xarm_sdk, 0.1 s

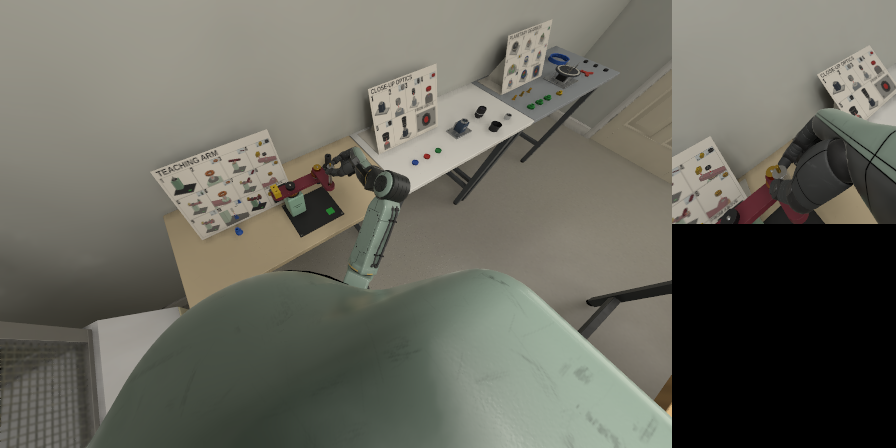R 535 -324 277, 64 51 -58, 62 -79 -1, 5, tips 20 41 148, 21 76 150, 8 54 76, -13 52 67. Base. Head -34 60. Camera 86 -37 830, 41 -28 -87, -56 -83 0
arm.set_servo_cartesian([534.9, -323.5, 277.3, -179.2, -54.8, 37.5])
arm.set_gripper_position(39)
arm.move_thumb(19.8, 40.7, 148.1)
arm.move_index(21.3, 76.1, 149.7)
arm.move_middle(8.2, 54.3, 75.9)
arm.move_ring(-13.4, 52.1, 67.4)
base.move(0.0, 0.0, 0.0)
head.move(-34.1, 60.1)

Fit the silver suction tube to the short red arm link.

arm.set_servo_cartesian([538.6, -320.0, 277.2, -179.3, -54.9, 37.5])
arm.set_gripper_position(0)
arm.move_thumb(22.8, 53.8, 144.1)
arm.move_index(22.3, 63.1, 145.7)
arm.move_middle(8.2, 53.5, 76.5)
arm.move_ring(-13.4, 52.2, 67.4)
head.move(-33.9, 60.1)
